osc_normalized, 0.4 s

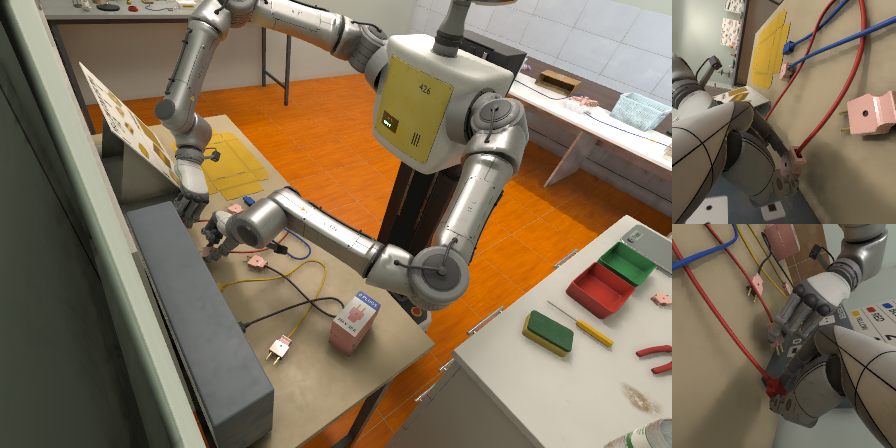R 712 -111 64, 55 11 -83, -6 99 10, 6, tips 16 35 134, 17 66 135, 7 48 68, -11 46 60. L 682 -8 43, 55 -19 -82, 33 94 0, 13, tips 15 -30 134, 18 -73 135, 7 -48 71, -11 -45 63. Base. Camera 834 571 686, -50 -54 -67, -81 57 14

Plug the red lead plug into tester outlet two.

[0.000, 0.000, 0.000, 0.000, 0.000, 0.000, 1.00, 0.000, 0.000, 0.000, 0.000, 0.000, 0.000, 0.000, 0.000, 0.000, 0.000, 0.000, 0.000, -0.112, 0.144, 0.451, -0.002, 0.000, 0.080, 1.00, 0.000, 0.000, -0.006, 0.000, 0.000, 0.000, 0.000, -0.007, -0.015, 0.000, -0.010, -0.009, 0.000, 0.000, 0.000]
